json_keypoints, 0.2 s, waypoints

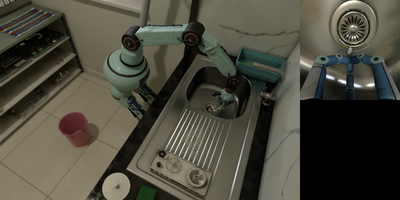R 595 51 680, 0 0 -100, -2 100 0, 0, tips 0 -9 133, 8 4 133, -5 3 132. Base. Camera 558 -891 1714, -31 56 -77, 88 47 -1
{"arm": {"points": [595.1, 51.1, 800.2, 595.7, 40.8, 680.3, 595.3, 60.8, 680.2], "thumb": [0.0, -9.0, 132.6], "index": [7.6, 3.7, 132.7], "middle": [-5.3, 3.2, 132.2]}, "base": [0.0, 0.0, 0.000]}

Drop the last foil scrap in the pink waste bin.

{"arm": {"points": [593.3, 50.7, 795.0, 596.4, 28.5, 675.0, 593.4, 73.3, 675.0], "thumb": [0.0, -21.3, 133.5], "index": [18.3, 10.5, 132.2], "middle": [-18.4, 10.3, 132.6]}, "base": [-0.1, 0.0, 0.000]}
